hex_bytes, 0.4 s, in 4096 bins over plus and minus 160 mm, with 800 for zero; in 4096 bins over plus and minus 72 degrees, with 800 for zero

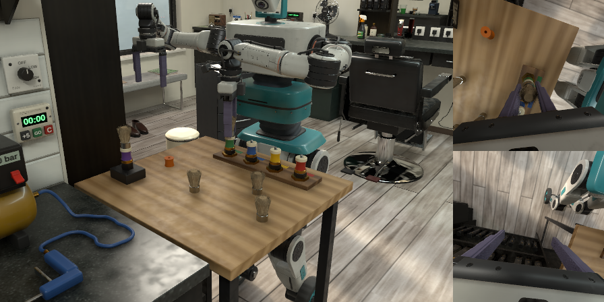R -295 362 1636, 0 100 0, 80 0 -61, 128. L 13 446 1289, 0 100 0, 27 1 96, 37. Base. Camera 542, 0 37 93, 100 0 0

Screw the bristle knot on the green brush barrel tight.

8008008008008008000008058048028007FB86FBD4800800800
